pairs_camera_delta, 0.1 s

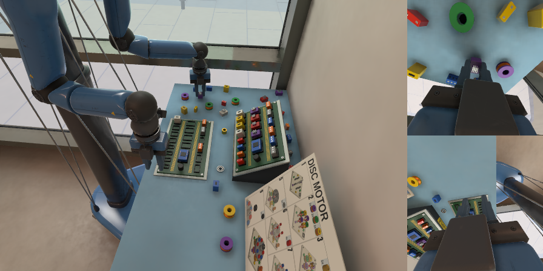R -147 88 745, 0 70 71, -99 -8 8, 30. L -17 -212 1229, 0 70 72, -100 7 -6, 23. Base. Camera 761, 0 -70 -72

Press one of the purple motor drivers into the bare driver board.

R: position x=+0 y=+0 z=+0 rotation rx=+0.0 ry=+0.0 rz=+0.1 | L: position x=-1 y=-12 z=-13 rotation rx=+0.0 ry=-0.4 rz=-0.4 grip=-23 | base forward=+0 left=+0 turn_left=+0.0
